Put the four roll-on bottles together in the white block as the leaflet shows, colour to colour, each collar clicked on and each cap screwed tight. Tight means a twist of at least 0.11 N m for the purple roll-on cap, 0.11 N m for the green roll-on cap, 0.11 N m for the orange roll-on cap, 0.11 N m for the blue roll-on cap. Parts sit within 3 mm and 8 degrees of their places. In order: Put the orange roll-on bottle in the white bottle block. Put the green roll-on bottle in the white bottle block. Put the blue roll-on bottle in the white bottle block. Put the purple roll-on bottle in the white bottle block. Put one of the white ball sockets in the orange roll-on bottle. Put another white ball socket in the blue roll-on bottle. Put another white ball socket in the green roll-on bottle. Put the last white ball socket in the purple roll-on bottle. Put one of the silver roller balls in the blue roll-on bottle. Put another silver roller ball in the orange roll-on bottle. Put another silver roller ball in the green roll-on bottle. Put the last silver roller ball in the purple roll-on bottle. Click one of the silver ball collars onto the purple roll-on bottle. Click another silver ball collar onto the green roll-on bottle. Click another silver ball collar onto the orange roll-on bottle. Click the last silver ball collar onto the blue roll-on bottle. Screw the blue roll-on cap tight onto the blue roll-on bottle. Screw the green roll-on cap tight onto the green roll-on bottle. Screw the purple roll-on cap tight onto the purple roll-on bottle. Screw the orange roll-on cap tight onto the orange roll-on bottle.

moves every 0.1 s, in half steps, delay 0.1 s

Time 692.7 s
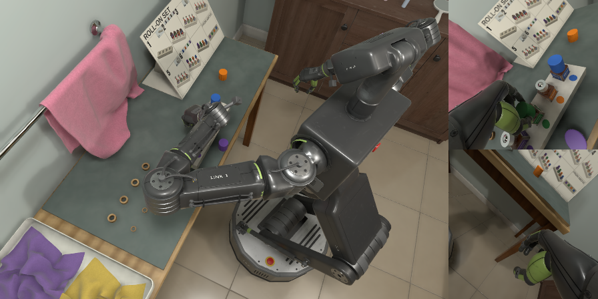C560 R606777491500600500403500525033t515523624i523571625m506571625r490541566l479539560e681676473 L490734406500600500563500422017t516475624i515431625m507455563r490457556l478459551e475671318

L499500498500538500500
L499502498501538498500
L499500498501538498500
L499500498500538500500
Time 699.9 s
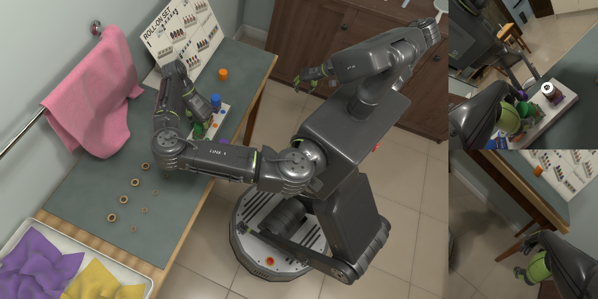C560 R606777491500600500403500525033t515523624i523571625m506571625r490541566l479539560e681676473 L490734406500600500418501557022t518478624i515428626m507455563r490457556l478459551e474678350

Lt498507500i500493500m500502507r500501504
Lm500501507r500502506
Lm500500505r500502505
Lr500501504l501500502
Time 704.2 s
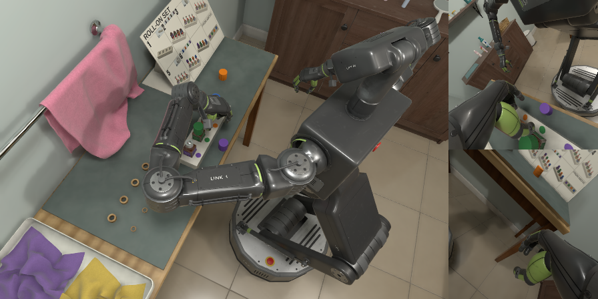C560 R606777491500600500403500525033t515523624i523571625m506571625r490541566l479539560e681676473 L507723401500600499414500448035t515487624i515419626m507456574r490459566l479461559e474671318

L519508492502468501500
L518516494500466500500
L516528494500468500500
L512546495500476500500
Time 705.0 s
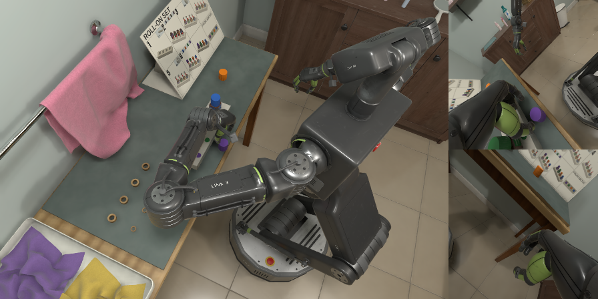C560 R606777491500600500403500525033t515523624i523571625m506571625r490541566l479539560e681676473 L513737400500600499440499420035t515487624i515419626m507456574r490459566l479461560e476674312

L501522496
L501508498
hold
hold
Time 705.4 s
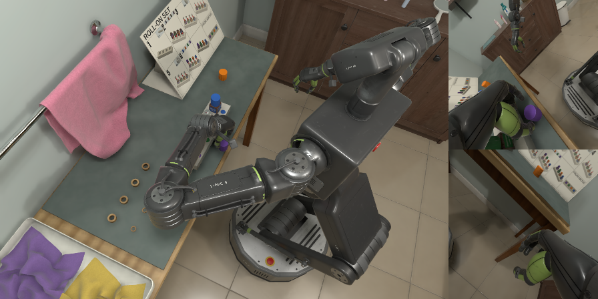C560 R606777491500600500403500525033t515523624i523571625m506571625r490541566l479539560e681676473 L513743400500600500441500419035t515487624i515419626m507456574r490459566l479461560e476677312

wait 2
L501504498
L501510498
L501518498
L500522500
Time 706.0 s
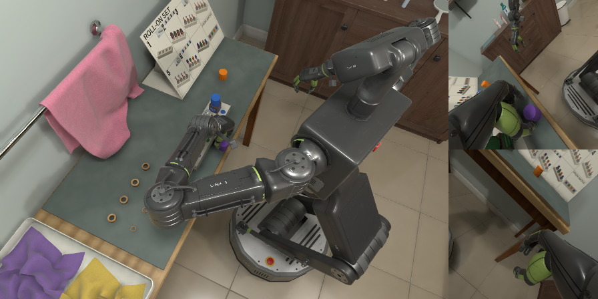C560 R606777491500600500403500525033t515523624i523571625m506571625r490541566l479539560e681676473 L513744400500600500441500419035t515487624i515419626m507456574r490459566l479461560e476677312

L499524502
L500524500
L500518500
L500512500
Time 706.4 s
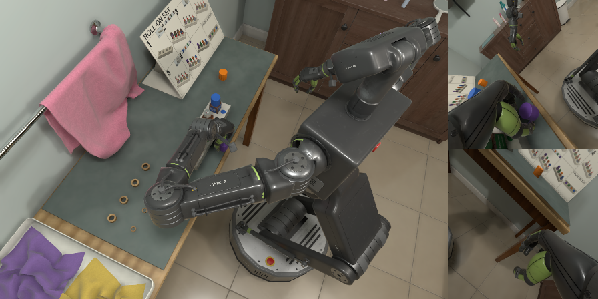C560 R606777491500600500403500525033t515523624i523571625m506571625r490541566l479539560e681676473 L513750400500600500441500419035t515487624i515419626m507456574r490459566l479461560e476680313

hold
hold
hold
Lt500495500i499505500
L501498498501500498500
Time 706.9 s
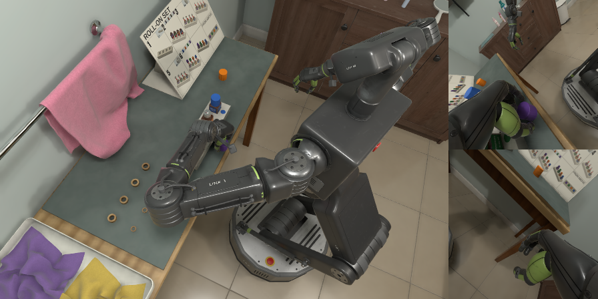C560 R606777491500600500403500525033t515523624i523571625m506571625r490541566l479539560e681676473 L513751400500600500441500419035t515487624i515419626m507456574r490459566l479461560e476680314

Li500505500
Lt500496500i500506500
Lt500496500i500506500
Lt500496500i500506500
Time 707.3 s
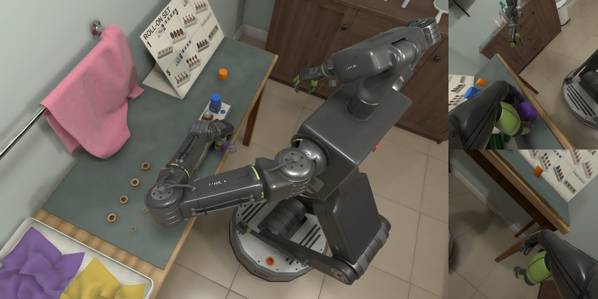C560 R606777491500600500403500525033t515523624i523571625m506571625r490541566l479539560e681676473 L513751400500600500441500419027t515482624i515425626m507456574r490459566l479461560e476680314

Lt500496500i500507500
Lt500496500i500507500
Lt500499500i500502500
Lt500495499i501506498
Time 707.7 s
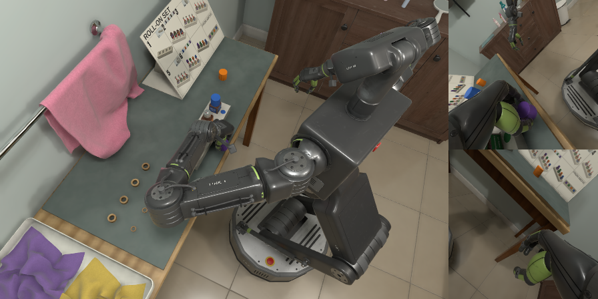C560 R606777491500600500403500525033t515523624i523571625m506571625r490541566l479539560e681676473 L513751400500600500441500419020t515479625i515431626m507456574r490459566l479461560e476680314

Lt501489498i502511497m500500497r500500497l500500497
Lt501485496i502515495
Li502514496m500500497l501500497
Lt501484497i502515496m500500497r500500497l501499498
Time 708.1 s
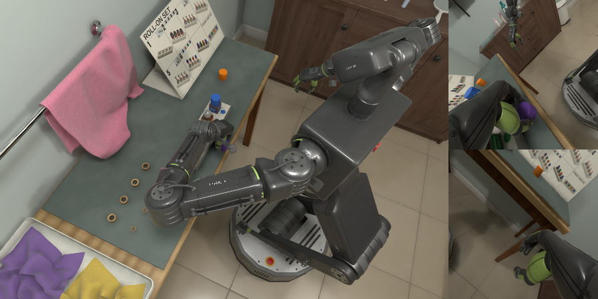C560 R606777491500600500403500525033t515523624i523571625m506571625r490541566l479539560e681676473 L513751400500600500441500419019t515478624i515433625m507456572r490459564l479461557e476680314

Lm500500497l501499498
L498490499m500500497r500500497l500500498
L501480498m500500497r500500497l500500498e499486498
L503464497
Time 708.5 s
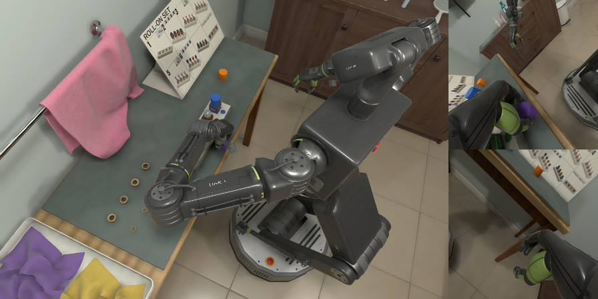C560 R606777491500600500403500525033t515523624i523571625m506571625r490541566l479539560e681676473 L513750400500600500441500419018t515477624i515433625m507456568r491460560l479460555e476680314

L505450495m500500497r499499497l500499498
L502436492500496500500
L495432488500490500500m500500497l500499498
L486438484500480500500
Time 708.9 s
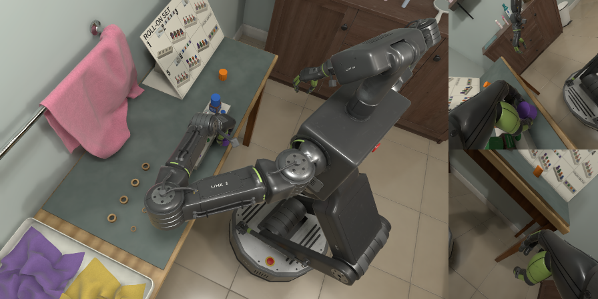C560 R606777491500600500403500525033t515523624i523571625m506571625r490541566l479539560e682676472 L514739399500600500443500418018t515477624i515433625m507456565r490459558l479459552e476676311

L480446480500472500500m500499498r500499499l500499499
L477452477500468500500
L477458477500468500500
L478468482500468500500t502485496r500499499
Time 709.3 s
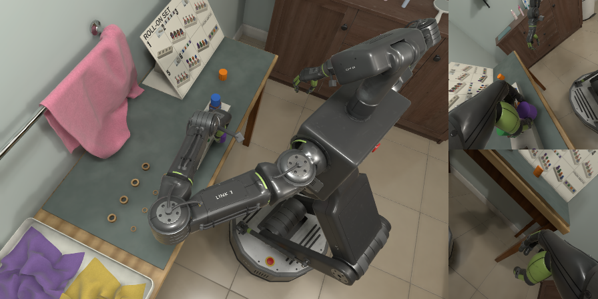C560 R606777491500600500403500525033t515523624i523571625m506571625r490541566l479539560e681676472 L509727395500600501461500408019t515477624i515433625m507455563r490458557l478458551e480673302

L479476486498466499500
L478484490498466499500
L479490494500468500500
L479496494500468500500
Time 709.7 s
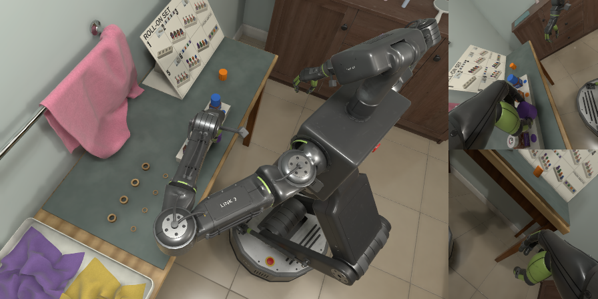C560 R606777491500600500403500525033t515523624i523571625m506571625r490541566l479539560e681676472 L505723392500600500485500401019t515477624i515433625m507455562r490457556l478458551e483672295

L481496495500468500500
L483496495500468500500e503492495
L483496495500466500500
L485498496500466500500
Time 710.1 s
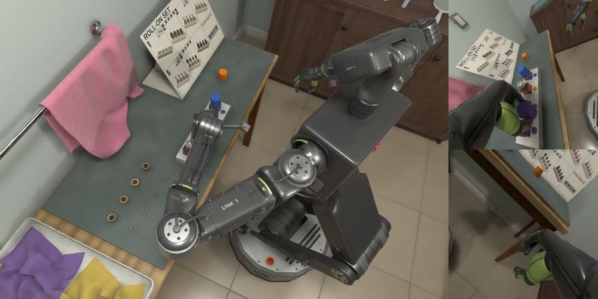C560 R606777491500600500403500525033t515523624i523571625m506571625r490541566l479539560e681676473 L501722391500600500510500401019t515477624i515433625m507455562r490457556l478458551e484672293

L485500496499468502500
L485498496499468502500
L485498496500468500500
L482498497500468500500
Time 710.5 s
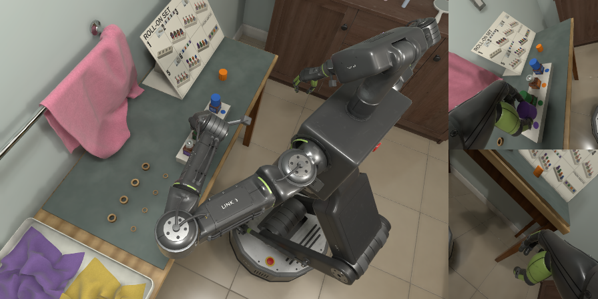C560 R606777491500600500403500525033t515523624i523571625m506571625r490541566l479539560e681676473 L497722391500600500534500406018t515477624i515433625m507455562r490457556l478458551e484671293

L478498498500468500500
L480498497500470500500
L488498499500480500500
hold
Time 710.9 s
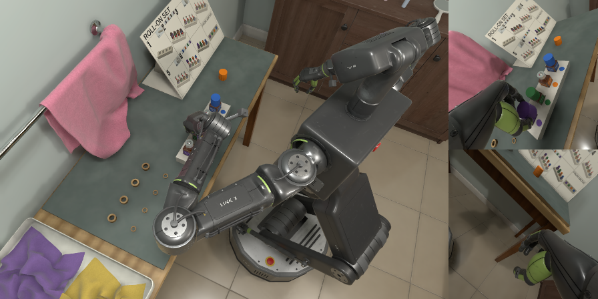C560 R606777491500600500403500525033t515523624i523571625m506571625r490541566l479539560e681676473 L493722390500600500555500416018t515477624i515433625m507455562r490457556l478458551e483671295

hold
hold
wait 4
L490500497500494500500
L480498497500484500500
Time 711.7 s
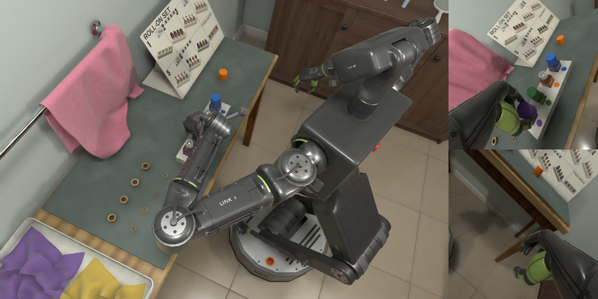C560 R606777491500600500403500525033t515523624i523571625m506571625r490541566l479539560e681676473 L493722390500600500556500417018t515477624i515433625m507455562r490457556l478458551e483671296

L469498494500476500500
L463498492500470500500
L467500493499468502500
L474500495499468502500e491492518
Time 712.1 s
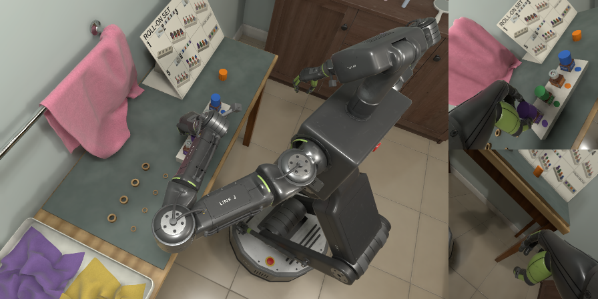C560 R606777491500600500403500525033t515523624i523571625m506571625r490541566l479539560e681676473 L487722389500600500569500427018t515477624i515433625m507455562r490457556l478458551e482671297

L484500498501466502500
L490498499501466502500
L496498499499468502500
L496500499499468502500
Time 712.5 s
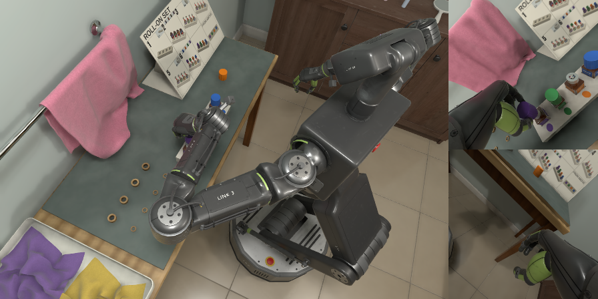C560 R606777491500600500403500525033t515523624i523571625m506571625r490541566l479539560e681676473 L483722389499600501584502447018t515477624i515433625m507455562r490457556l478458551e480670302

L498500499499468502500
L498500499500468500500
L500500500500466500500
L500500500499466502500
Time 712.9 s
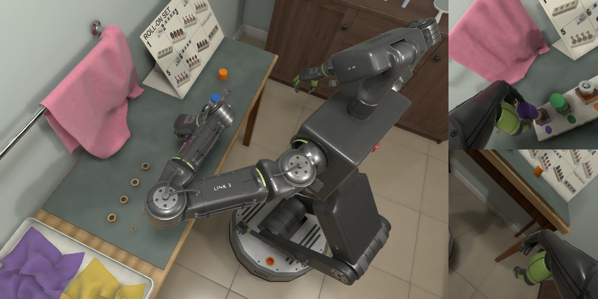C560 R606777491500600500403500525033t515523624i523571625m506571625r490541566l479539560e681676473 L483722389498600500595502468018t515477624i515433625m507455562r490457556l478458551e477669310

L499500502499468502500e488490545
L499500502501468502500
L498502499501468502500
L499502498500468500500e495492536
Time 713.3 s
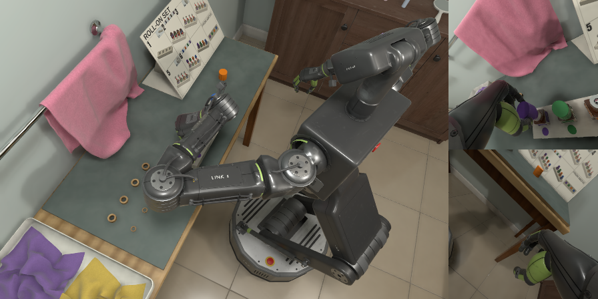C560 R606777491500600500403500525033t515523624i523571625m506571625r490541566l479539560e681676473 L482722389496600500600504493018t515477624i515433625m507455562r490457556l478458551e474668320

L501500498500474500500e496482530
L500498500500482500500
L500502500e500488515
L499510498
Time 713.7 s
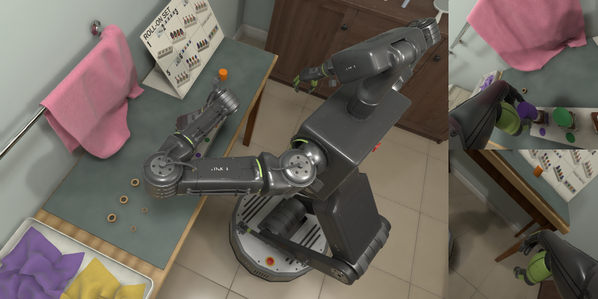C560 R606777491500600500403500525033t515523624i523571625m506571625r490541566l479539560e681676473 L482723389496600500599504513018t515477624i515433625m507455562r490457556l478458551e474666326

L499510498500500500500e501490504
L501512496
L501508498
L501508498
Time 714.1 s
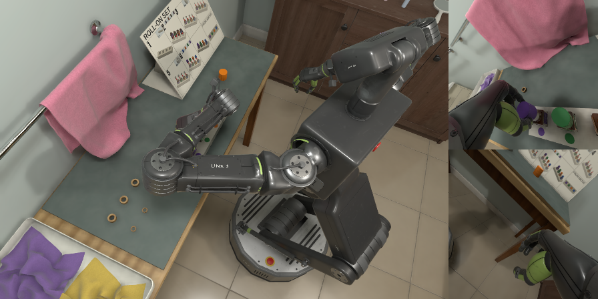C560 R606777491500600500403500525033t515523624i523571625m506571625r490541566l479539560e681676473 L482725389496600500599504514018t515477624i515433625m507455562r490457556l478458551e474664327

L501504498
hold
hold
hold
hold
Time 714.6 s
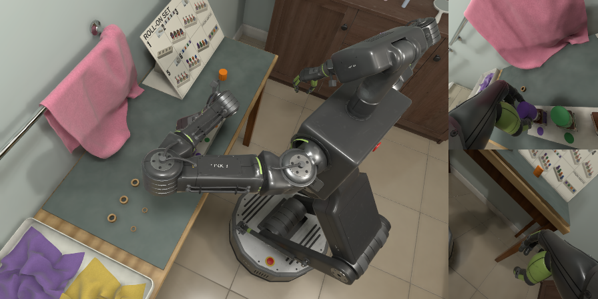C560 R606777491500600500403500525033t515523624i523571625m506571625r490541566l479539560e681676473 L482726389496600500599504513018t515477624i515433625m507455562r490457556l478458551e473665327

L501500496
L502504494
L502506494
L499508496
L499510498e501498502
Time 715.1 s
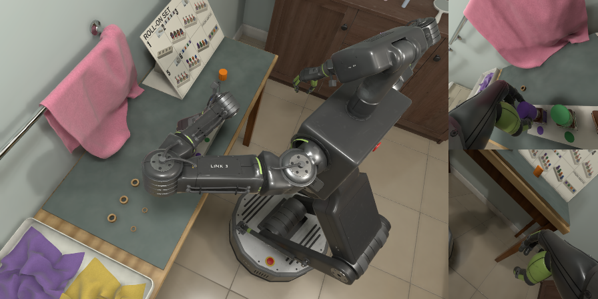C560 R606777491500600500403500525033t515523624i523571625m506571625r490541566l479539560e681676473 L483727389496600500599504513018t515477624i515433625m507455562r490457556l478458551e473665327

L501498498
L501496498
hold
hold
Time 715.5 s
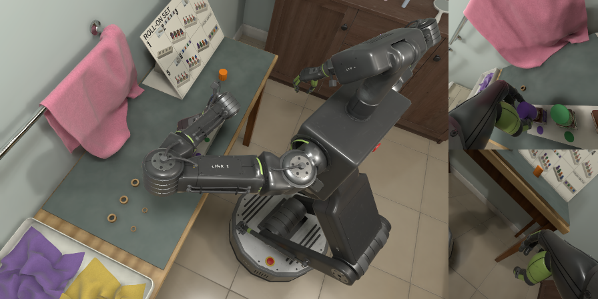C560 R606777491500600500403500525033t515523624i523571625m506571625r490541566l479539560e681676472 L483727389496600500599504513019t515478624i515433625m507455562r490457556l478458551e474665327

hold
hold
L499500498
L497500497501500498500
L495498497502500492500
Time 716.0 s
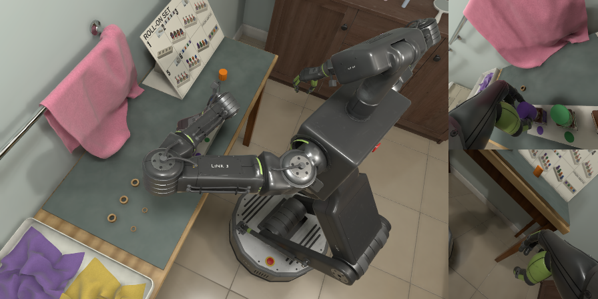C560 R606777491500600500403500525033t515523624i523571625m506571625r490541566l479539560e681676473 L483727389496600500599504513019t515478624i515433625m507455562r490457556l478458551e474665327

L494498498
L497500497501500496500
hold
L501502498
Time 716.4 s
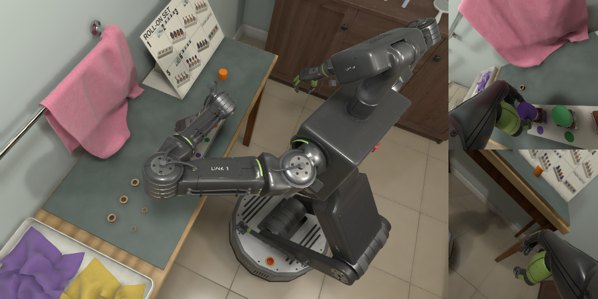C560 R606777491500600500403500525033t515523624i523571625m506571625r490541566l479539560e681676473 L482727389500600500599500513019t515478624i515433625m507455562r490457556l478458551e474665325

L501506498
L500510500
L499510498
L499508498
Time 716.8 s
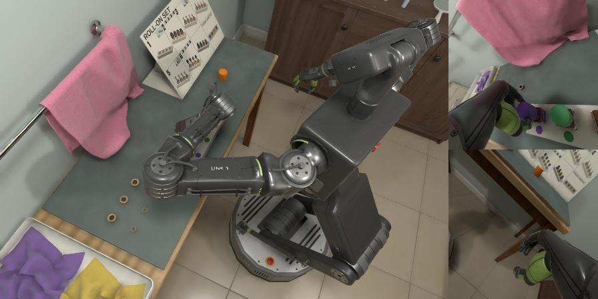C560 R606777491500600500403500525033t515523624i523571625m506571625r490541566l479539560e681676473 L482729389500600500599500513019t515478624i515433625m507455562r490457556l478458551e474666325

L501508498
L502510499
L500512500
L498512499
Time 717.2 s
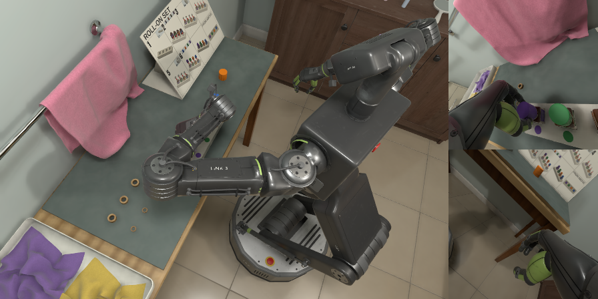C560 R606777491500600500403500525033t515523624i523571625m506571625r490541566l479539560e681676473 L482731389500600500599500513019t515478624i515433625m507455562r490457556l478458551e474667325

L498510499
L499508498
L501498498
hold
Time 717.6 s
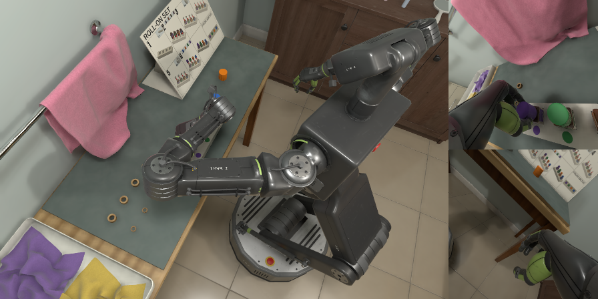C560 R606777491500600500403500525033t515523624i523571625m506571625r490541566l479539560e681676473 L482733389500600500599500513019t515478624i515433625m507455562r490457556l478458551e473668326

L498500499
hold
hold
hold
